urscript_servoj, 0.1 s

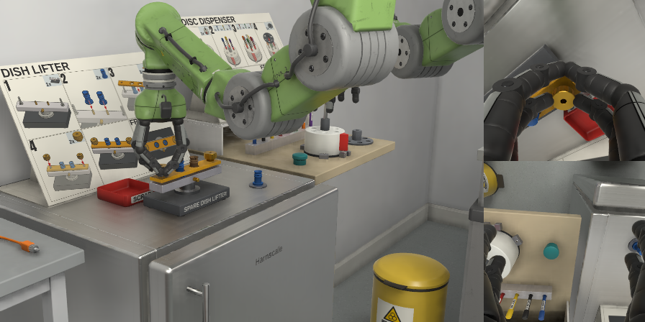R joints 36 -39 91 66 106 164 -20, 354 -395 172, 0 0 -100, 0 100 0, 126, tips 18 -74 147, 18 74 147, -18 74 147, -18 -74 147. L joints -20 5 41 68 118 150 3, 510 42 98, 0 0 -100, 71 71 0, 0, tips 18 5 146, 18 -5 147, -18 -18 146, -18 17 146. Torso joints 783. Base. Camera -214 927 422, 51 -82 -27, -85 -53 1
servoj([0.6255, -0.6798, 1.5850, 1.1577, 1.8490, 2.8588, -0.3477]) # right
rq_move(0) # right
set_thumb([0.018, -0.074, 0.147]) # right
set_index([0.018, 0.074, 0.147]) # right
set_middle([-0.018, 0.074, 0.147]) # right
set_ring([-0.018, -0.074, 0.147]) # right
servoj([-0.3467, 0.0847, 0.7158, 1.1846, 2.0649, 2.6162, 0.0525]) # left
rq_move(255) # left
set_thumb([0.018, 0.005, 0.146]) # left
set_index([0.018, -0.005, 0.147]) # left
set_middle([-0.018, -0.018, 0.146]) # left
set_ring([-0.018, 0.017, 0.146]) # left
set_torso([0.783])
set_base([0.000, 0.000, 0.0000])

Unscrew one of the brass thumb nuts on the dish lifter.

servoj([0.6270, -0.6800, 1.5835, 1.1593, 1.8503, 2.8580, -0.3482]) # right
servoj([-0.3665, 0.1113, 0.6514, 1.2464, 2.0061, 2.6824, 0.4074]) # left
set_thumb([0.018, -0.011, 0.137]) # left
set_index([0.018, 0.021, 0.131]) # left
set_middle([-0.018, 0.007, 0.135]) # left
set_ring([-0.018, -0.007, 0.135]) # left
